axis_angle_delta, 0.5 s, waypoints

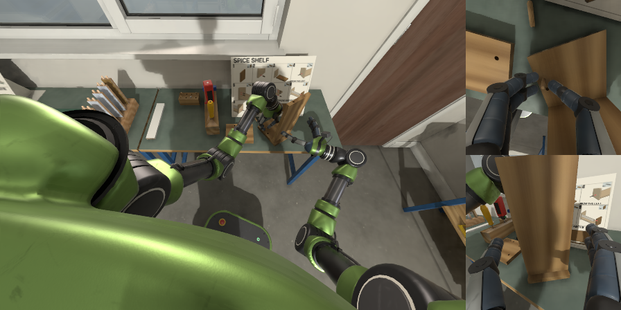R 601 -66 162, 62 78 -5, 79 -62 1, 126, tips 0 -75 145, 12 74 147, -12 74 147. L 646 71 47, -7 5 -100, 53 -84 -8, 14, tips 0 16 145, 12 -16 146, -12 -15 147. Base. Camera 93 25 709, 43 19 -88, 40 -92 0

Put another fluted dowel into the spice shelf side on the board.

right position: 0.0 0.1 0.0; rotation: 0.17 -0.80 0.58 0.2; gripper: 12.5; thumb: 0.0 0.0 0.0; index: 0.0 0.1 0.0; middle: 0.0 -0.1 0.0
left position: -1.2 0.8 1.2; rotation: -0.09 1.00 0.00 0.8; gripper: 1.4; thumb: 0.0 0.0 0.0; index: 0.0 0.0 0.0; middle: 0.0 0.0 0.0
base: 0.0 0.0 0.0
